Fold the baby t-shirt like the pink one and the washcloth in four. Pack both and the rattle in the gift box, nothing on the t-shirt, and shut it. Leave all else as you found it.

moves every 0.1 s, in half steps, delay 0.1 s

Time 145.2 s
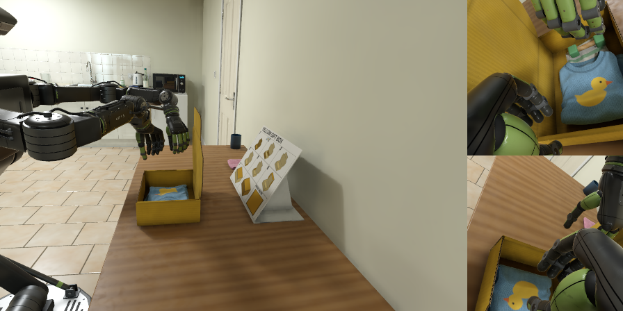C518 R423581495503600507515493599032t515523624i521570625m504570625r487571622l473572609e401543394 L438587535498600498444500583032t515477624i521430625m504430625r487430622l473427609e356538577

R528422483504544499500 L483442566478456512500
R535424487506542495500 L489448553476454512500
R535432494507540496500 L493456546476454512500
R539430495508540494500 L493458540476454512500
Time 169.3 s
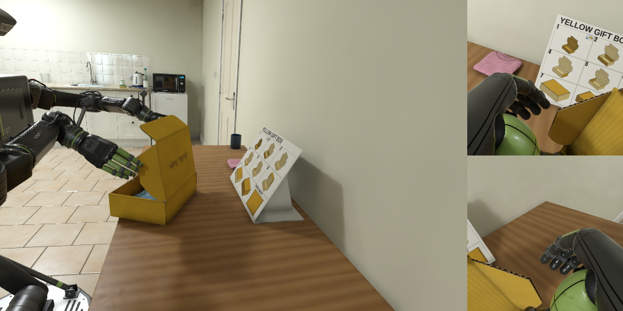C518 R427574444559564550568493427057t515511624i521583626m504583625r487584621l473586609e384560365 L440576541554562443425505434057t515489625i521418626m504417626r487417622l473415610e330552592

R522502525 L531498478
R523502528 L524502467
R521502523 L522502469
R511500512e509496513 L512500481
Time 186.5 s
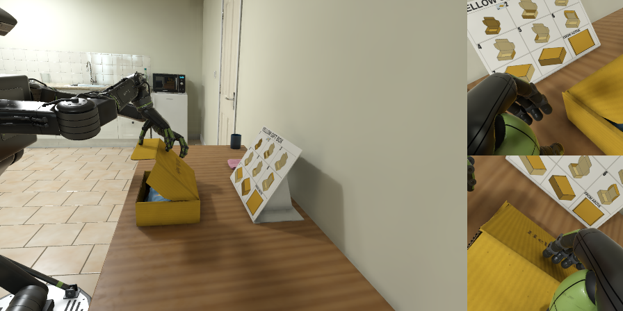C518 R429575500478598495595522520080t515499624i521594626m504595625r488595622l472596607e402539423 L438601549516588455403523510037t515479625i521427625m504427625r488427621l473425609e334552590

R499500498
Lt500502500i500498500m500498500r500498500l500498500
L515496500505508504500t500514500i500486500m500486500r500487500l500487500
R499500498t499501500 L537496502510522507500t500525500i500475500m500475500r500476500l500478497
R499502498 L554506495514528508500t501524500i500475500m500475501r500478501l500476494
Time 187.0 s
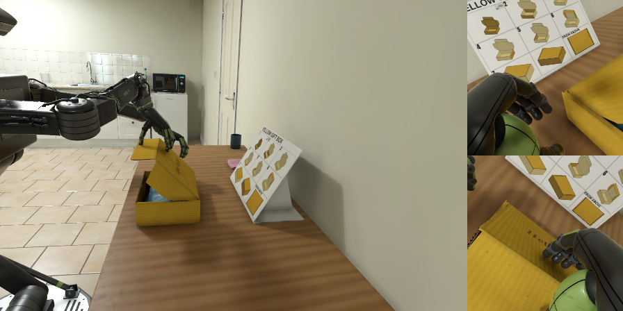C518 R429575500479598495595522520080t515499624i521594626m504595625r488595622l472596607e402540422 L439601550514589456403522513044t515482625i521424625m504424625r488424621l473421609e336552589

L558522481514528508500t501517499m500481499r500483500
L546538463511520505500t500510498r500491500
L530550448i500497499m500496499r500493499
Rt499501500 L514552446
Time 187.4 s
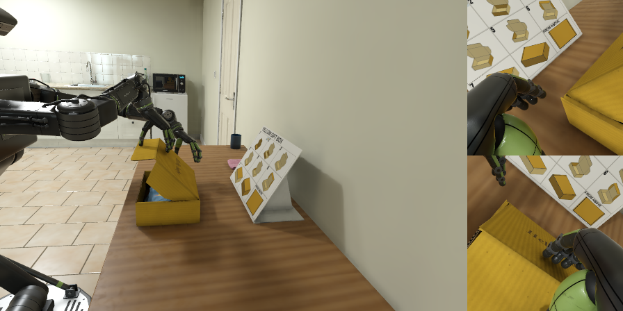C518 R429576500478597495595522520080t515499624i521594626m504595625r488595622l472596607e402540422 L450606546501593462407514533094t516507624i521399625m504397625r488399622l473398603e353555577

L507548448502500499500t500501500e520520475
L499536454
L493522460
R497504497502498494500 L491510474
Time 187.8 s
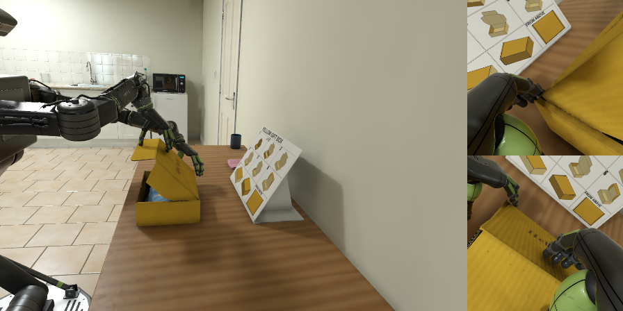C518 R429576500478598495595522520080t514500624i521594626m504595625r488595622l472596607e402540423 L452617536500593464407514534096t515510623i521397625m504396625r488395621l473397603e357560572

R491514495501498488500 L493502488
R489524495504500480500t501500500 Li500501501
R491528495506500473500 L499498498i500502501
R493530494507500469500 Li500502501
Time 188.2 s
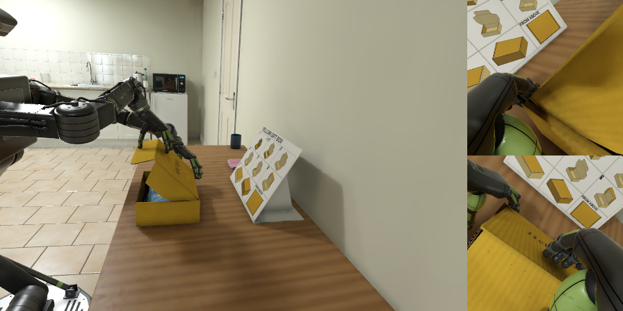C518 R428579500487599496597514521080t514499624i521594626m504595625r488595622l472596607e402542420 L451618533501593464407514533096t515510624i521395624m504396625r488395621l473397603e357560572

R495532496506500471500
R497534497506500473500
R499536498507500475500t500503501
R502536499506500479500 Li500503501
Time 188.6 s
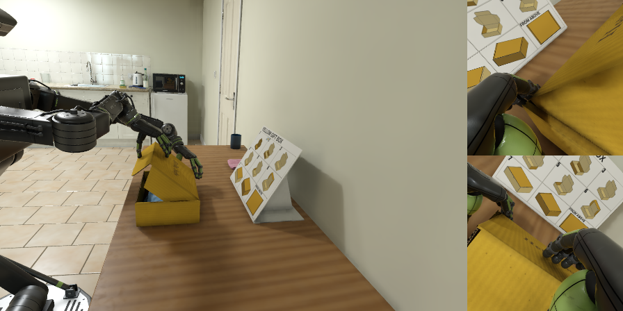C518 R428585500508600501597492521083t515497624i521594626m504595625r488595622l472596607e402547417 L452618533501593464407514534096t515510624i521394624m504396625r488395621l473397603e357560572

R509536498503500484500t501505501 Li500504501
R515534500501500488500t501506501e499514498
R515530498t501507501 Li501504501
R515524498501502496500t501508501
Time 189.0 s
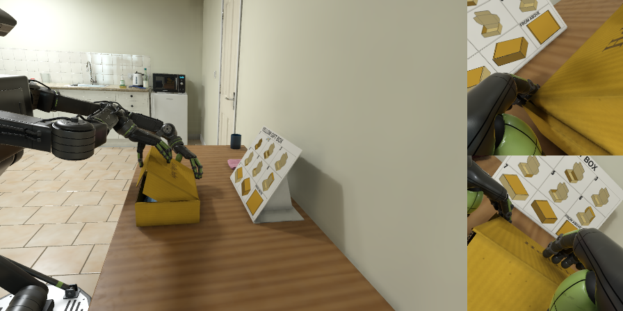C518 R429592500520598503596480522084t515495624i521594626m504595625r488595622l472596607e402551416 L452618533501593464407514534096t515510624i521396625m504396625r488395621l473397603e357561572

R513520498501502496500t501509501
R509516498502500494500t501509501
R505514497502500492500t501509501
R499516496503502490500 Li500503501
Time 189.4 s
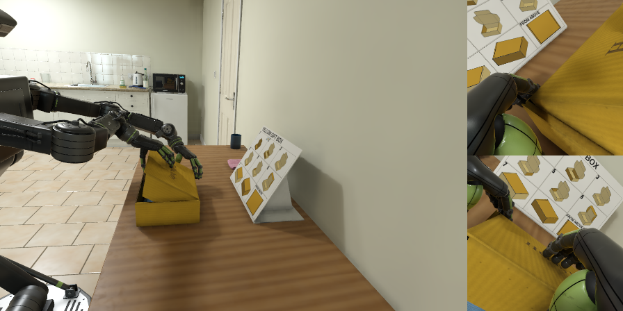C518 R432597501522598504595478521082t515498624i521594626m504595625r488595622l472596607e402553416 L452618533501593464407514533096t515510624i521397625m504396625r488395621l473397603e357561572

R495520496503502488500 Li500505501
R493520496503500484500 Li500506501
R489518495503500482500 Li500506502
R492514493503500488500m501499500 Li500506502
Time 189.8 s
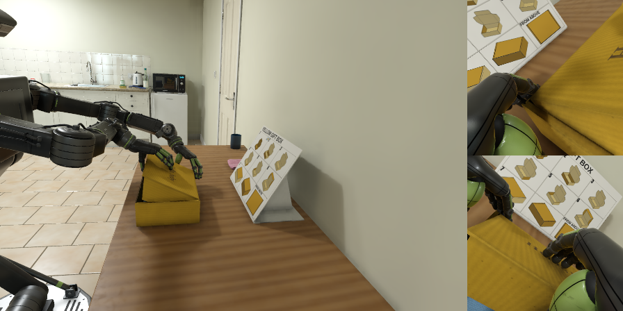C518 R431600500530595506593469521081t515499624i521595625m504595625r488595622l472596607e401556415 L452618533501593464407514533096t515510624i521399625m504396625r488395621l473397603e357561572

Ri500499500 Li500507502
Ri500498500
Rm500498500 Li501507501
Rt500503501i500499500m500500501r500502500l500502499
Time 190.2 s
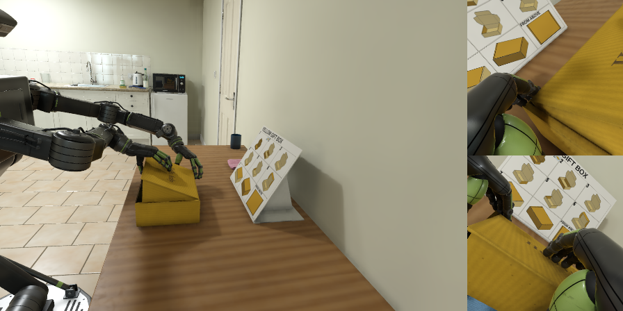C518 R430601500535594507591465520080t515500624i521596625m504596625r488595622l472596607e401558415 L452618533501593464407514533096t515510624i521401626m504396625r488395621l473397603e357561572

R499500498497502512500t500501501i500501500m500501500r500503500 Li501507501
R493498496494502529500t500500501i500502500m500502500r500503500l500502499e503484505 Li500505501
R493500496491500539500
R495506496490500541500t500503501 Li500505501
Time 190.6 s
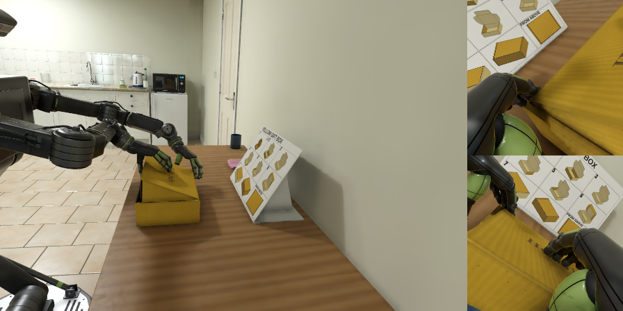C518 R429601500522597505595477521089t515496624i521599625m504600625r488597622l473596606e401556415 L452618533501593464407514533095t515510623i521404626m504396625r488395621l473397603e357561572

R497512497491500537500 Li500506501
R497514495492500533500i499498501m500497501
R497516495494500527500m500496501 Li500506501
R499516498496500522500t500502500
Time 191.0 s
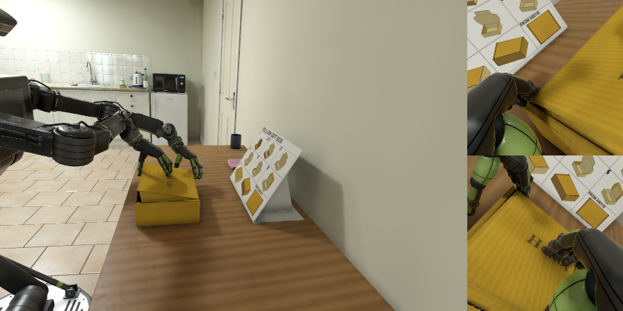C518 R427603500499600499598501522088t515496625i521598625m505600625r488598622l473596606e401555417 L452618533501593464407514533095t515510623i521405626m504396625r488395621l473397603e357560572

R499514498497502516500t500504501i500497501m499497501r500495500l500497501
R499512496499502510500t500506501i500496500m500498500r500499500l499500500 Li501503501
R497512495t500498499i501501499m499500500r500501500l499503499
R497512495m500499500
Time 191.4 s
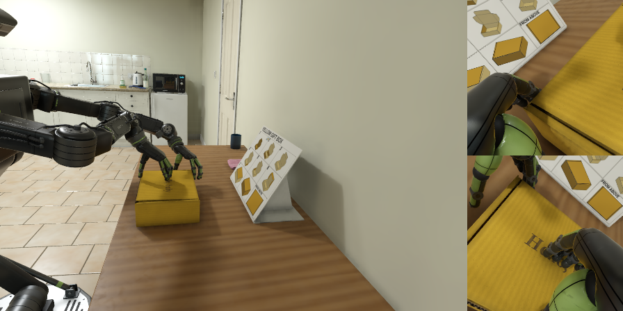C518 R427606499490599497597510521080t515501626i520594626m504598625r488595622l473593608e401556418 L452618533501593464407514534093t515510623i521408627m504396625r488395621l473397603e357561572

R497502497 Li500501500
R496490499501500498500i500501500
R498486499 Li500499500
Li500498500
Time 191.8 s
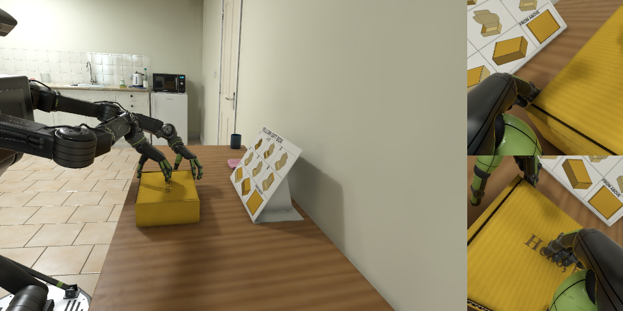C518 R427606500491600497597510521086t515496624i521598625m504597625r488598622l472598606e401556418 L452618533501593464407514534093t515510623i521409627m504396625r488395621l473397603e357561572

Li500491498
Li500489498
R499496498t500498500i500501500m500502500r500502500l500501499 Li500490498
R494476498 L500486506
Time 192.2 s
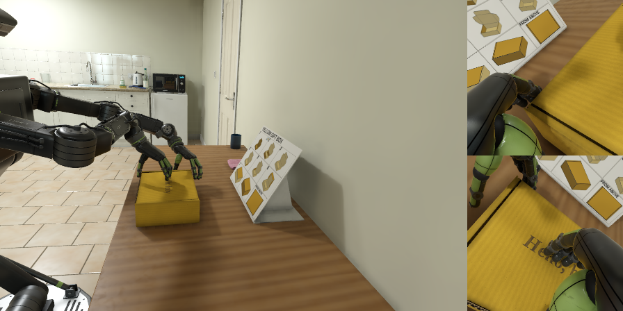C518 R427605499491600497597510521086t515496624i521598625m504597625r488598622l472598606e401556418 L451618533501593464407514534096t515510623i521399626m504396625r488395621l473397603e357561572

R488448497i500501500e506470500 L503470518
R490428478502500499500e508460479 L498452529500498500500
R493422454503500497500 L489440536500496500500
R497436424507500496500 L476436539502492501500
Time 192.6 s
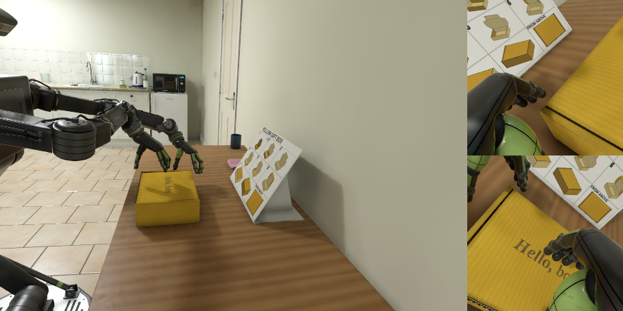C518 R425594497491600498597509521090t515494624i521599625m504599625r487600622l473596607e402551416 L452611538501593464407514533096t515510623i521398625m504396625r488395621l473397603e356558573

R500458398510500495500 L462442537503490503500
R504470385510500495500 L455444533503490503500
R506472385510500495500e473494378 L454444528501490502500
R507472390510500495500e462490381 L454446528501490502500e454462537
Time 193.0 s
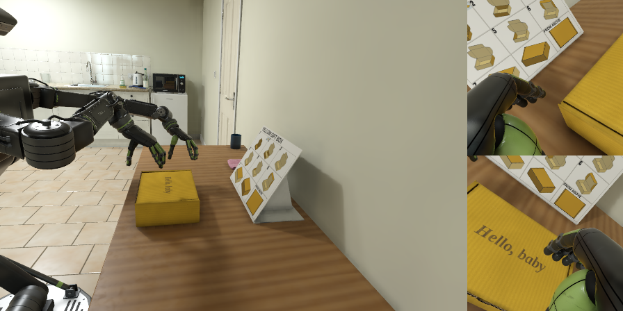C518 R426585476496600505598503521090t515494624i521599625m504599625r488600622l473596607e400548394 L444599546502594466404512526096t515510623i521398625m504396625r488395621l473397603e348550583

R508474392510500495500e451494384 L454448528503490503500
R508476388510500493500e438494384 L456442529501488502500
R505482383510500493500e423494384 L456448529501488502500
R504482393510500495500 L460452524501490502500
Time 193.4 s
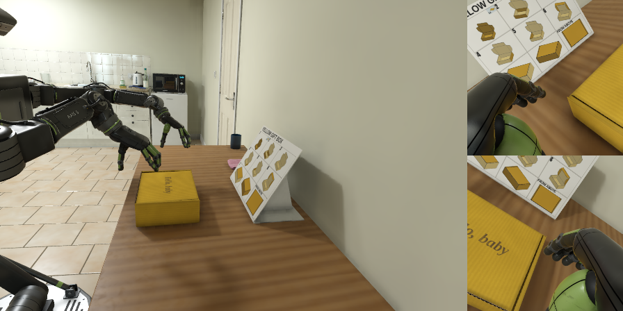C518 R428580452501599513598496521090t515494624i521599625m504599625r488600622l473596607e390547369 L435588552504594467402510518096t515510623i521398625m504396625r488395621l473397603e337542590

R506482414507500496500 L470454516501494502500
R505492447 L480476511501496502500
hold
R501498498500500500500
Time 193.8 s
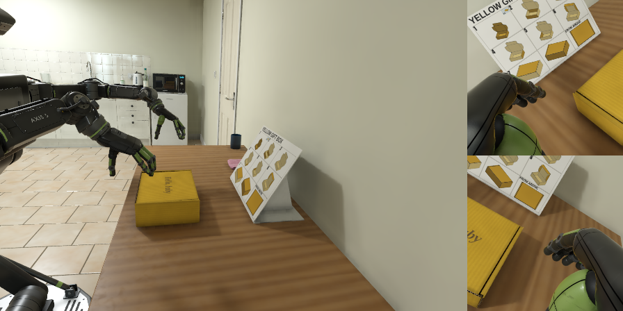C518 R429577437504598518597492521090t515494624i521599625m504599625r488600622l473596607e376545352 L429581556504595468401509513096t515510623i521398625m504396625r488395621l473397603e330538593

hold
hold
hold
hold
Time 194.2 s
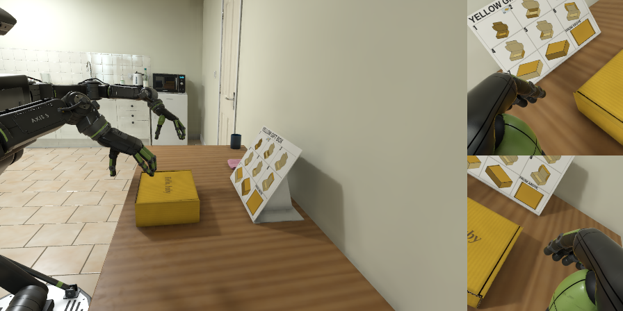C518 R430578437504598518597492521090t515494624i521599625m504599625r488600622l473596607e376545352 L429581556504595468401509513096t515510623i521398625m504396625r488395621l473397603e330538593

hold
hold
hold
hold
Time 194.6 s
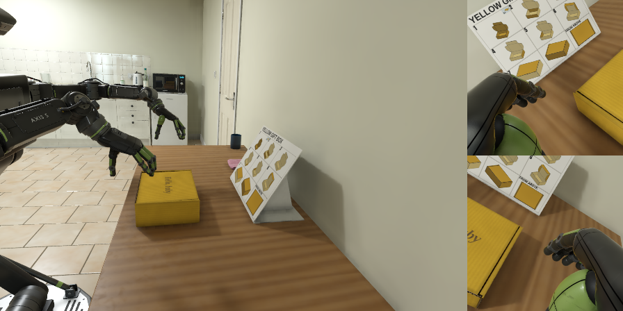C518 R430578437504598517597492521090t515494624i521599625m504599625r488600622l473596607e376545352 L429581556504595468401509513096t515510623i521398625m504396625r488395621l473397603e330538593

hold
hold
hold
hold
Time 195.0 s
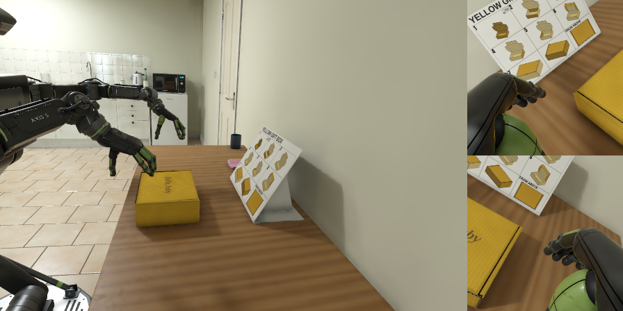C518 R430578437504598517597492521090t515494624i521599625m504599625r488600622l473596607e376545352 L429581556504595468401509513096t515510623i521398625m504396625r488395621l473397603e330538593

done
